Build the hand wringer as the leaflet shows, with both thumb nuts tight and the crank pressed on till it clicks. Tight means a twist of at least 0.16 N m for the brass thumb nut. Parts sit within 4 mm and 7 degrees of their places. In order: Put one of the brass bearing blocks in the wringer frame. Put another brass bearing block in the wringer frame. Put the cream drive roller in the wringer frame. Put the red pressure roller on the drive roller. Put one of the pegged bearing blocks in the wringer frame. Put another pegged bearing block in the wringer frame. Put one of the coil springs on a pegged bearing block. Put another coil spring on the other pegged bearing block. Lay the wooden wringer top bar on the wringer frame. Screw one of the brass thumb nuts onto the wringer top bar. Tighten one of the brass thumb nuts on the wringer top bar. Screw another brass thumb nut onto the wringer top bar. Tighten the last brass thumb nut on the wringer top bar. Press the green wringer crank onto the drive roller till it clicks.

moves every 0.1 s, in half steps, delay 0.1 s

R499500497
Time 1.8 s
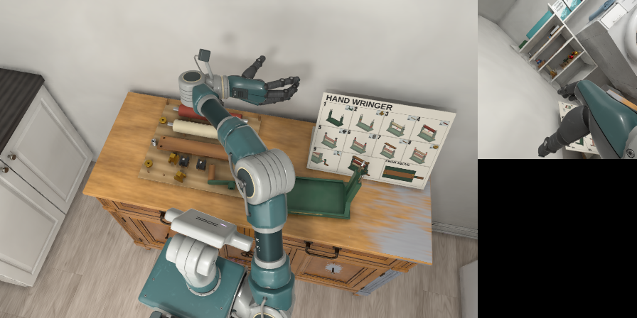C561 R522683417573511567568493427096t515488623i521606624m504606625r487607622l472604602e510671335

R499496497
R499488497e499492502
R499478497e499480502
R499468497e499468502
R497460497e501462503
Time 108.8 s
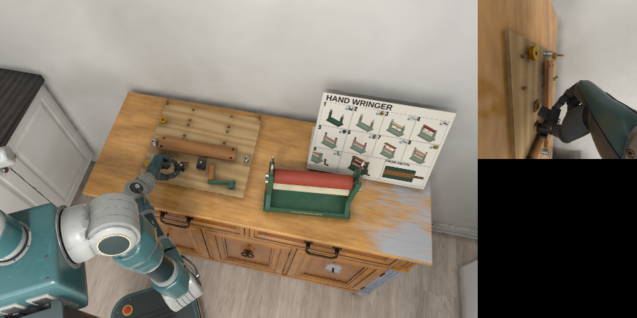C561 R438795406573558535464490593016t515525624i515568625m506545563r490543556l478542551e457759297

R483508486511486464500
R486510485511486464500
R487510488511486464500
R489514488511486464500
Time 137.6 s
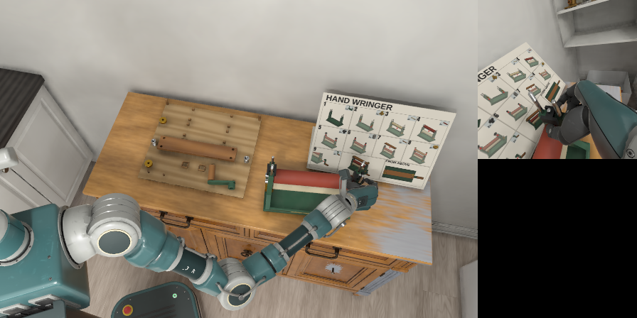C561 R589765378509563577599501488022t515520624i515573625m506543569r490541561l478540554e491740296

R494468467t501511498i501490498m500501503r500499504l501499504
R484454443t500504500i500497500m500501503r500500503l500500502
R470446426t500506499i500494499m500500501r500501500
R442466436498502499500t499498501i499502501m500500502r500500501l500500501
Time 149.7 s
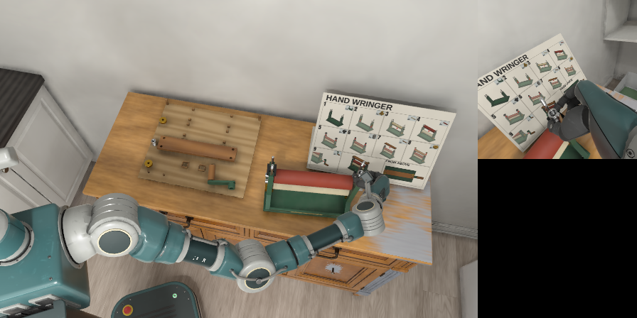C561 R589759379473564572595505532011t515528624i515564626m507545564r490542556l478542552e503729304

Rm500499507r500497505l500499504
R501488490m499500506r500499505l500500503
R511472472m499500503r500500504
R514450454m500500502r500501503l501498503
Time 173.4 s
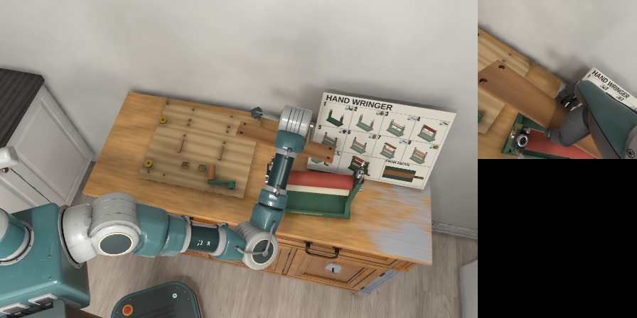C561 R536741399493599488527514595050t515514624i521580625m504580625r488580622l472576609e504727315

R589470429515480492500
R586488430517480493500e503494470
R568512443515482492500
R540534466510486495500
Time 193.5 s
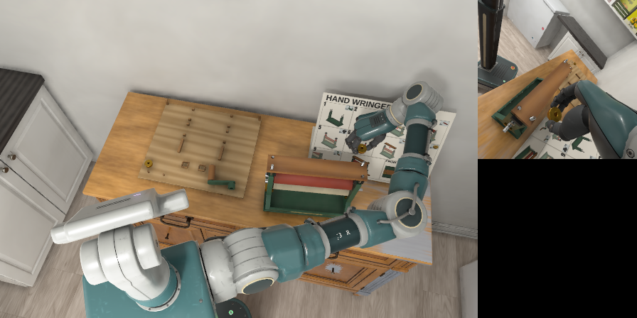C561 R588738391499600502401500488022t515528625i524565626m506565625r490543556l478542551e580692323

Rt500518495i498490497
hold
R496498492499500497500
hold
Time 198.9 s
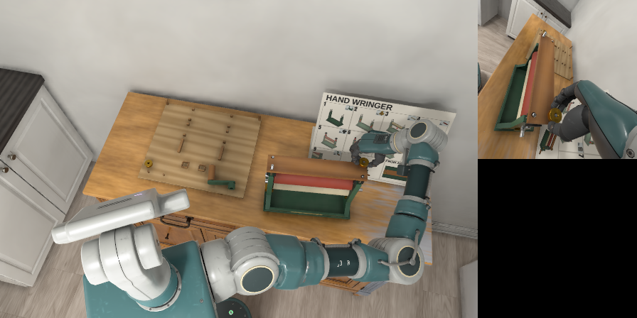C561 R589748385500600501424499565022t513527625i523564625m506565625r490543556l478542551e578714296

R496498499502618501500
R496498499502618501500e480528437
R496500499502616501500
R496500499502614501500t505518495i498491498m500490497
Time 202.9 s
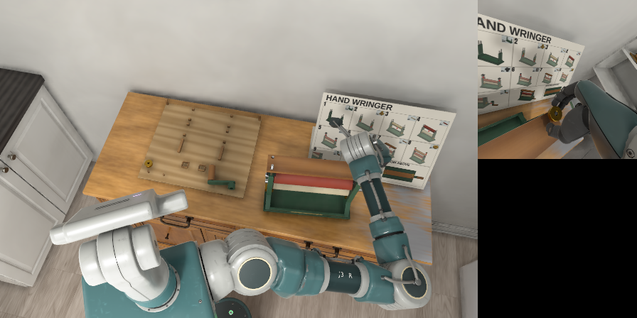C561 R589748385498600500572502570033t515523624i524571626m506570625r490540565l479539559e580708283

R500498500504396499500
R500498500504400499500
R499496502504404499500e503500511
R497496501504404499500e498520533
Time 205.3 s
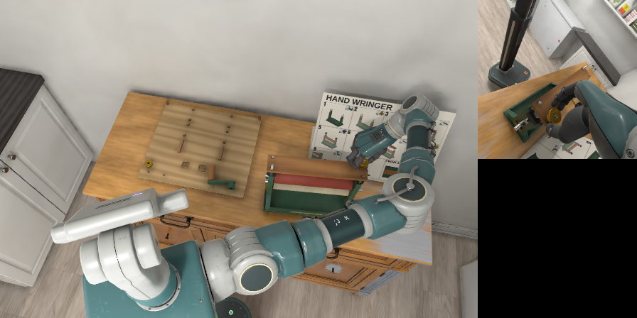C561 R589748386498600502404499472033t515523625i524570626m506571625r490540566l479539559e580681324

hold
R496496492501500498500i500494500m500496500
Rm500495500
R496496492501502498500i500493500m500495500
R496496492501502498500i500493500m500495500
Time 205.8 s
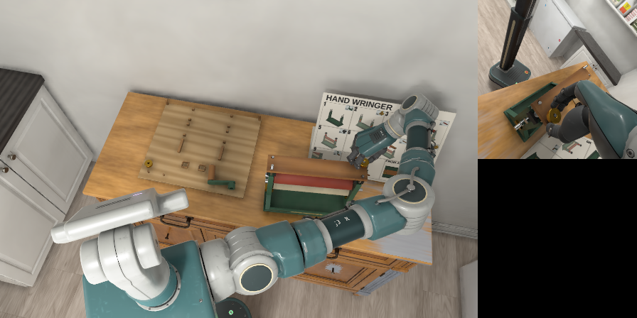C561 R589748386499600502404500472027t515523625i524565626m506566625r490540566l479539559e581682323

Ri500498499m500495500
R496496492501508498500m500495500
R495498494501544498500t500502500i499496499m500499500e511546457
R495500494500584500500t500509498i499492498m500497498r500500499l500500499
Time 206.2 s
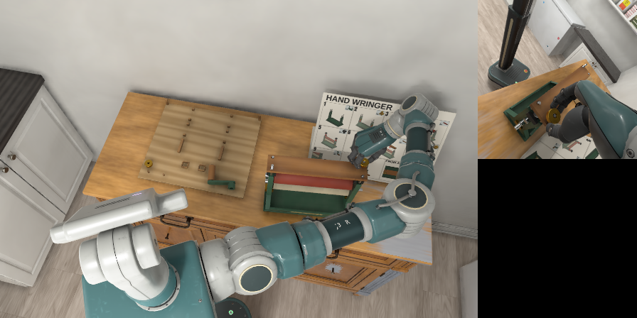C561 R588748387500600502402501483025t515522625i524563626m506562626r490540566l479539559e582687319

R499500491500610500500t501515496i498490498m500495497r500500497l500500497
R498498493502618501500t503520495i498490497m499493497
R497496495502620501500m499492497r500500497l501500497e491570395
R497498497502620501500t505517496r500500497l501501498
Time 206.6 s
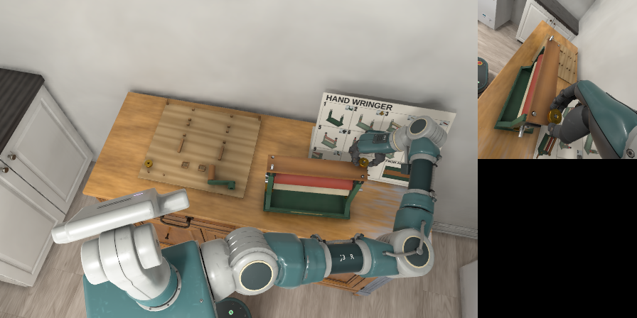C561 R589748386500600501418499557022t512525624i524561626m506563625r490540563l479539556e582705298

R497498495502616501500t506517496i498490497m500491496l501501498e478552414
R497498495502612501500r500500497l500500498
R497498495502608501500
R495498494500606500500t506515496m500489495r500501497l500500498
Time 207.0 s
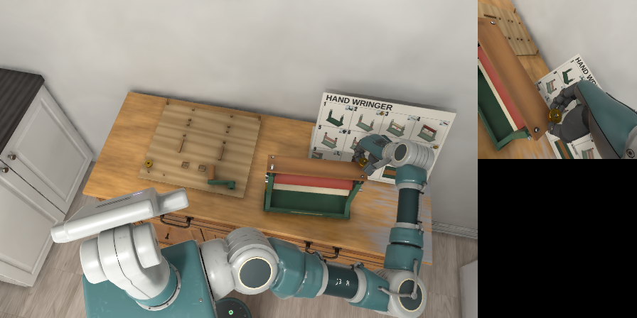C561 R589748386500600502482498598021t513527624i524562626m506564626r490540560l479540554e578713282

R495498494500604500500
R494498494500604500500
R494498494500606500500t503514496i498487495r499501498l500501499
R493498496500610500500
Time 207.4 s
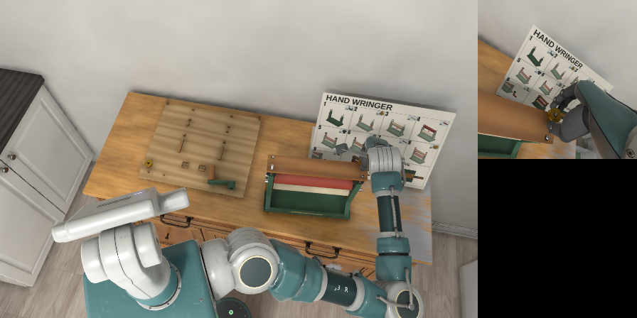C561 R590748386500600502551499586022t516527624i525564626m506564626r490541557l479540552e576715281

R493498496500616500500e510500570
R493498496500620500500i497486496r500501499l500501499e512488590
R493498496500620500500e512480604
R493498496497620501500e510468610
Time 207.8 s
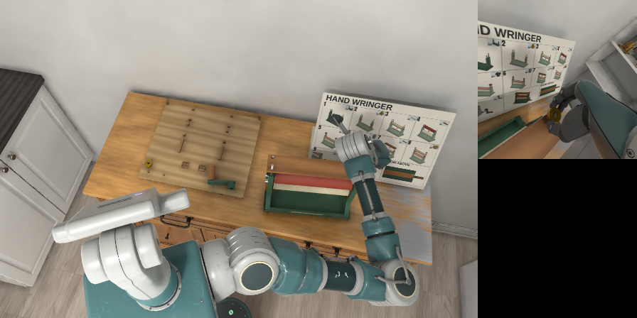C561 R589748385500600503597499522021t516527624i525563626m507564625r490542556l478542551e578714296

R493498496497618503500e516432610
R493498496497618503500e519390606
R493498496496612501500e514372598
R494496494496592501500e504374581
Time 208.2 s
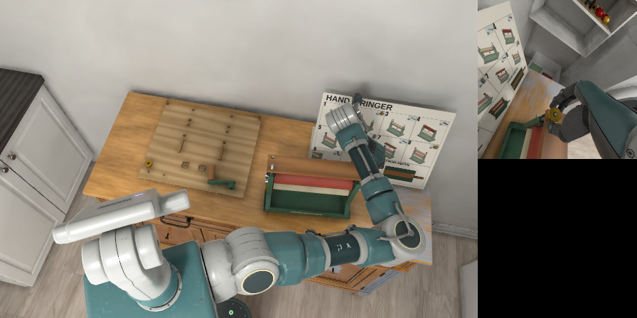C561 R589749385500600503584501446021t516527624i525563626m506563625r490542556l478542551e581697316

R495496494497568501500e496358568
R498496493499556502500e483350562
R498496493499554502500e472378563
R495496494499542502500t500515496m499492497r500501500e473428546
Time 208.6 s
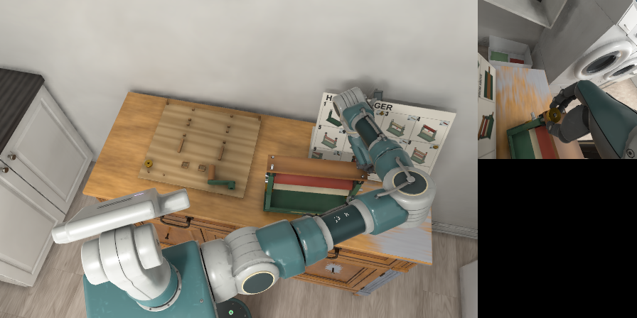C561 R589749385501600502553501415021t517525624i525562626m506562624r490542556l478542551e578671329

R495496496499522504500
hold
hold
hold
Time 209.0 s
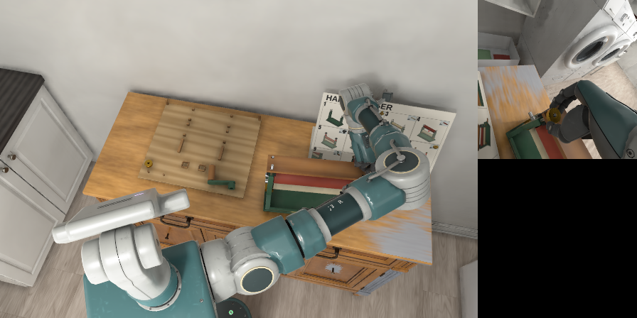C561 R589748385500600502544502410022t517526624i525562626m506562625r490543556l478542551e576668332

Rt500508498i498494498m500496498
Rt500499500i500499500m500499500
R495498496499498502500i500501500m500501500
R495498496499494504500t500498500i500501500m500502500
R499496496499478504500t500498500i499501500m500502500e509514484
R501496496499460502500t500497500i499501499m500503500
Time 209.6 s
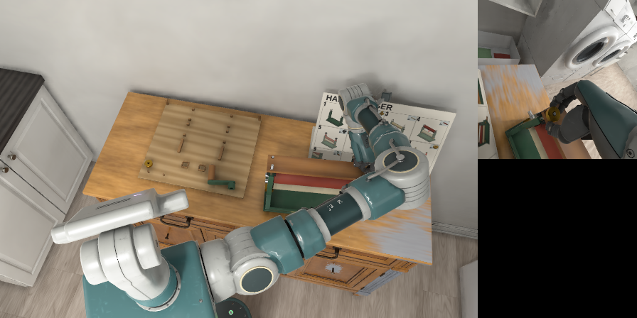C561 R588748386499600501549502413027t517524624i526566627m506564625r490543556l478542551e577668331

R499498496502448501500i499502499m500503500e515512471
R499498496501446498500t500499500e500462485
R499496496501434498500t500501500e490420493
R499496496501410498500
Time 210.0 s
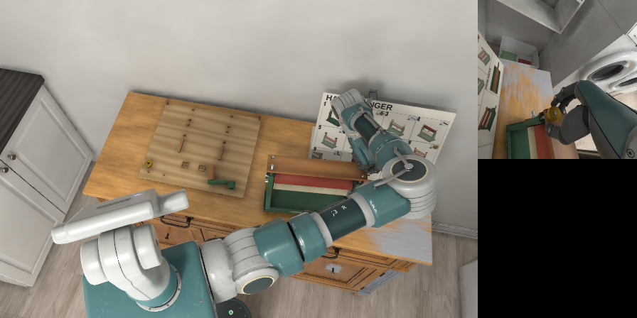C561 R588749386499600501578502438031t517522624i525569626m506567625r490543556l478542551e578663327

R499496496502390501500i500502500m500502500r500499502l500499501
R502498494502382501500t499501500i500501500
R501498496502382501500l500500501e478416464
R499498497502382501500i500502500m500501500r500500503l500500501
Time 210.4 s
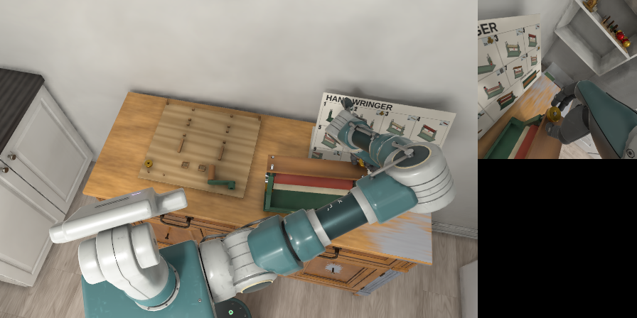C561 R589748385498600501599501512031t516523624i525570626m506569625r490542558l478541552e574644321

R498496499503382499500i499501499r500500504l501498505
R497496501503380499500t499500500l501499504
R498498499502380501500m501501500r500500503
R498498499502382501500l500500502
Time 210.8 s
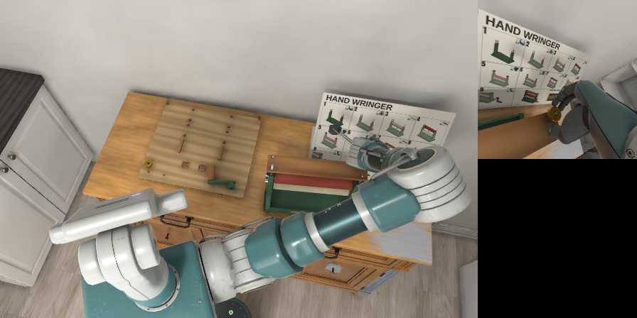C561 R589748385498600501559500581032t515523624i524571625m506570625r490542562l479540556e572636312

R500498500504382501500r500500502
R497498501504380499500l500500502
R497500501503380499500r500499501
R497500501502382501500r500499501l500500501
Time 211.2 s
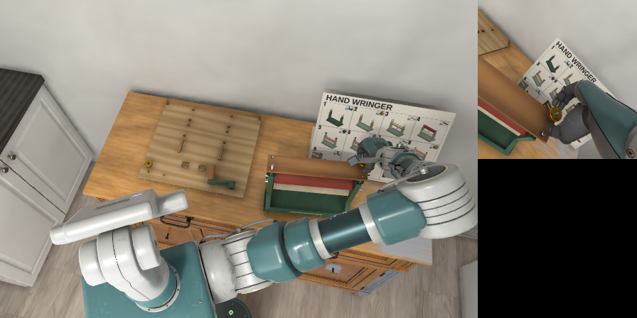C561 R589748385499600501480498598033t515523624i524571625m507571625r490542564l478540558e575640309

R497500501502382501500e524572532
R497500503502382501500r500499501
R495500503500380500500l501500501
R495498503501380498500r500499501e518608550
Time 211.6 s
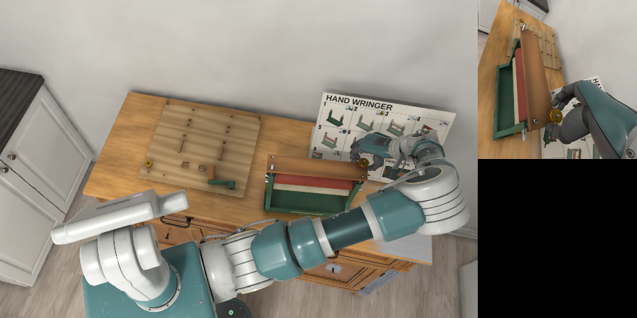C561 R588748385499600502415498552033t515523624i524571625m507571625r490541565l478540559e579654316

R496500501500384500500
R497498501502392501500
R499500497500410500500
R499500497501446498500
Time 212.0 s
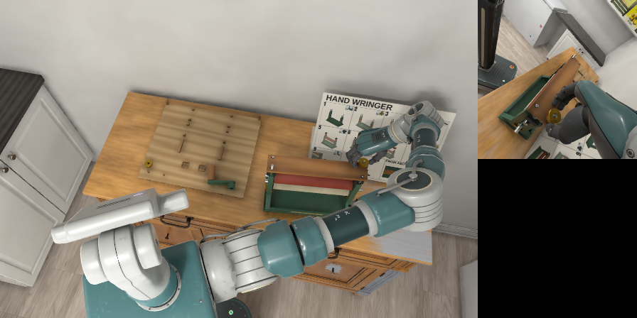C561 R589748386498600502402498480033t515523624i524571625m507571625r490540566l479540559e581675323

hold
hold
hold
hold
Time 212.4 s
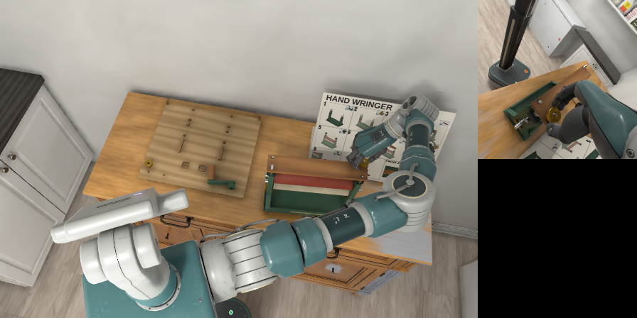C561 R589748386499600501404499472033t515523624i524571625m507571625r490540566l479540559e580679324

hold
hold
R499498497500500500500
hold
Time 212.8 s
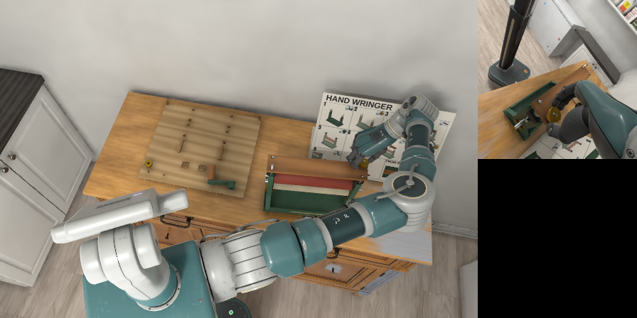C561 R589748386499600501404499472033t515523624i524571625m507571625r490540566l479540559e580680324

R497498497
hold
hold
R496498492m500499500
R495496490t500504500i500496500m500495500
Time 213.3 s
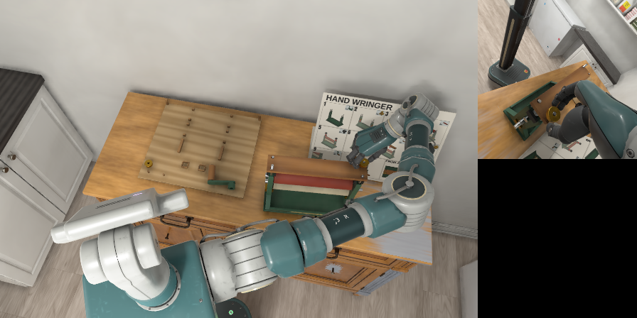C561 R589748386499600501404499472033t515523624i524571625m507571625r490540566l479540559e580680324

hold
R496496492501502498500t500504500i500496500m500495500
Rt500499500i500496500m500495500
R495498494498508499500i500496500m500495500
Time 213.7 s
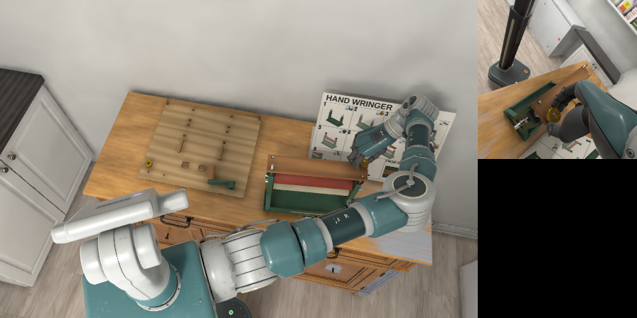C561 R589748386499600501404500472026t515525624i524567625m507565625r490540566l479540559e581678324

R495498494500540500500i500496500m499500500
R497498497500576500500i500496500m500502500
R497496495500602500500i500496500m500502500e497398468
R497496497502614501500t501507499i499498499m500496499
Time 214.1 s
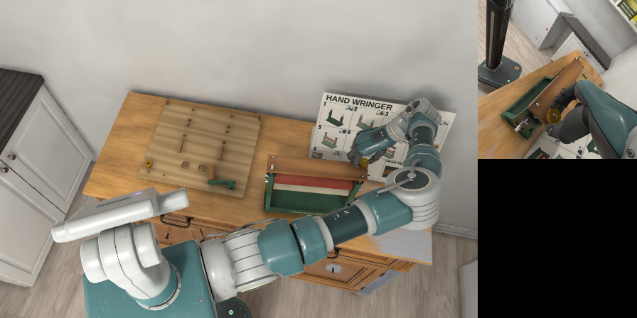C561 R588748386500600500400500506026t514522624i524563625m506565625r490540566l479540559e580664321

R499496496502620501500t502514498i499497499m500492498r500500498l500500498
R501498496502622501500t503521495i499495498m499490497r500500497
R499498496502622501500i499493498r500500497l501500497
R497498495500622500500i499491497m499490496r500500497
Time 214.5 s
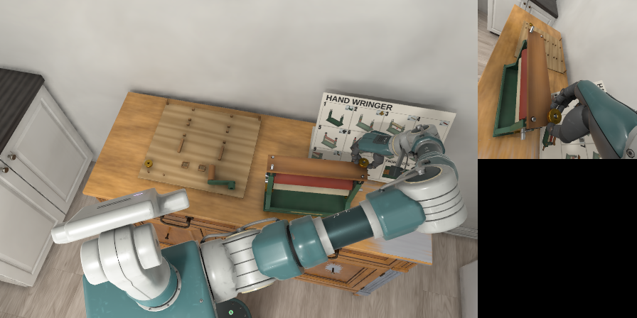C561 R589748386499600501435499576023t514525624i524563625m506562625r490540564l479540558e578646312

R497498495500622500500r500500497l501500498
R497498497500620500500m500489496r500500497l500500498
R497498495500620500500
R497498495500620500500r500500497l500500498
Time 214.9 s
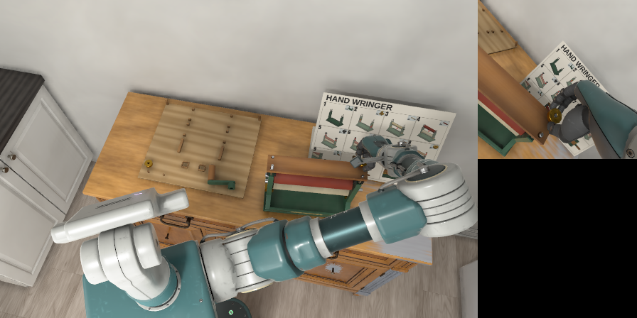C561 R589748386499600501512499599022t514526624i525562625m505563626r491540560l479540555e573637310

R497498495500620500500e478486552
R497498495500620500500r500501498l500501498
R495498494498620499500
R495498494498620499500
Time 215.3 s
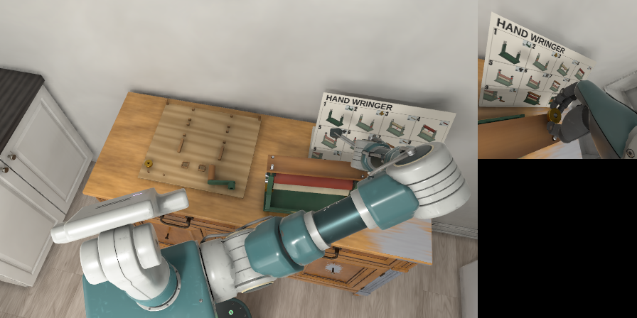C561 R589748386499600502581500558022t515526624i525563625m506562626r491540558l479540553e570636319

R495500494498620499500r499501499l500501499e512558550
R494498494500620500500
R493498496500620500500
R493498496499620502500t500517495i497490497r500502499e520592538
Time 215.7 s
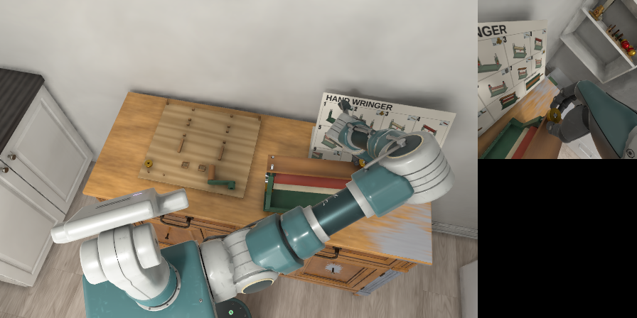C561 R589748386500600502598500480022t516526624i525563625m506562626r490541557l478542552e573649327

R495498496499620502500e510588541
R495498496499618502500
R493498496500586500500
R495498496500542500500
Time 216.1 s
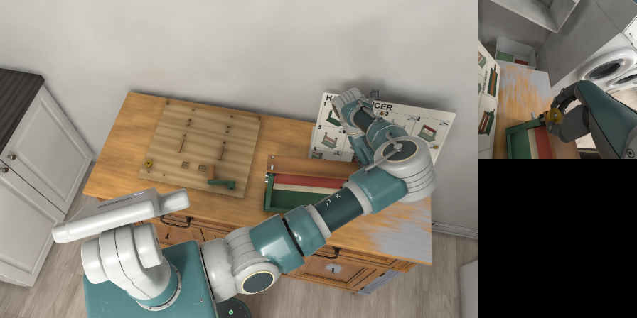C561 R589749386500600501553501415022t516526624i524563625m506562626r490543556l478542551e574662334

R495498496t499516496
hold
hold
Rt499511497i499493498m500493497
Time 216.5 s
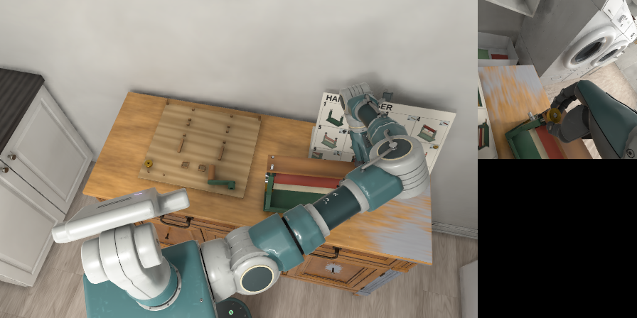C561 R589749386500600500544500410022t516526624i524563625m506562626r490543556l478542551e574662335

R494498498504498501500t500503500i500499500m500498500
Rt500499500i500501500m500501500
R496498499502490501500t500499500i500501500m500501500
R499498497500454500500t500498500i499501500m500502500e507492483
R499498497502412501500t500497500i499502500m500502500e511470466
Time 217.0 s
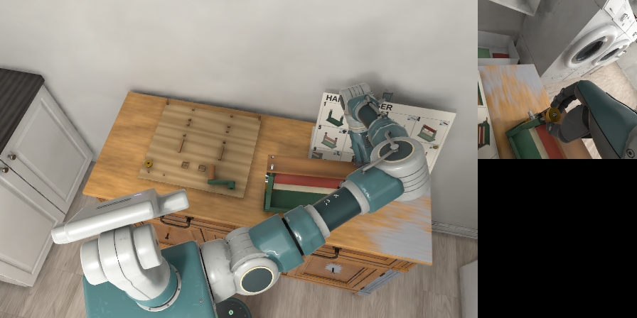C561 R589749386499600501548501412026t516524624i524566626m506564626r490543556l478542551e574662334

R498498499502388501500t500497500i499503500m500504500
R499496497503382499500t500499500i500502499m500503499e492424464
R499498497501382498500m500502499
R499498497501382498500
